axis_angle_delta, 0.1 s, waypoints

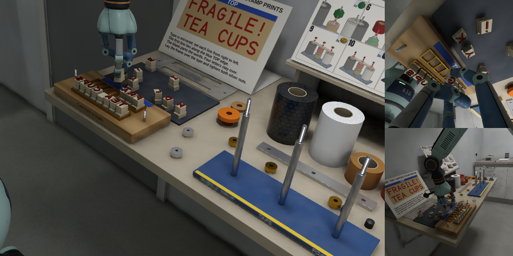R 413 59 85, -11 -14 -98, 44 -89 8, 26, tips 0 28 102, 16 7 147, -16 8 147. Base. Camera -232 -695 589, 66 50 -56, 66 -74 11

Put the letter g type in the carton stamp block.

position: -2.3 -2.4 -0.7; rotation: -0.26 -0.08 -0.96 23.1; gripper: 1.2; thumb: 0.0 0.0 0.0; index: -0.9 -0.2 -0.3; middle: 1.0 -0.2 -0.4
base: -0.1 0.0 0.0
